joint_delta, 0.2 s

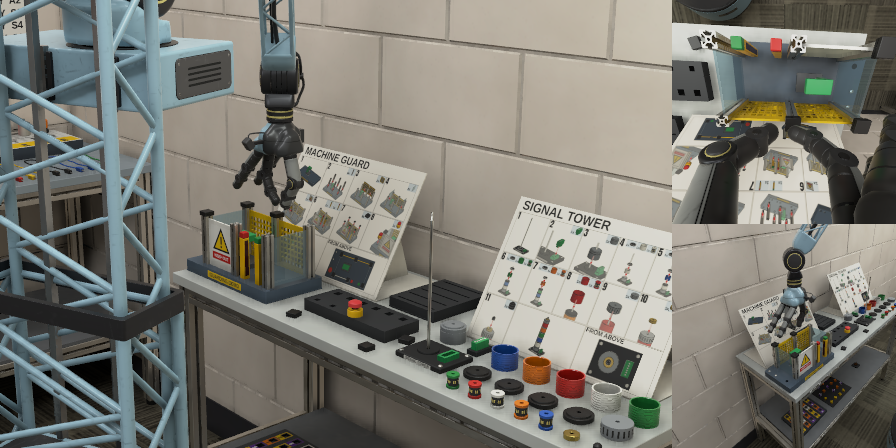R joints -6 75 14 71 -22 36 -40, 828 201 192, 1 2 -100, 37 93 2, 11, tips 0 -19 175, 30 124 158, 0 15 177, -30 123 158. Torso joints 850. Camera -1179 -1018 802, 85 45 -28, 47 -88 0

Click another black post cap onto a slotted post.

R522474489562491458496489t500509497i500496503m500489496r500497502
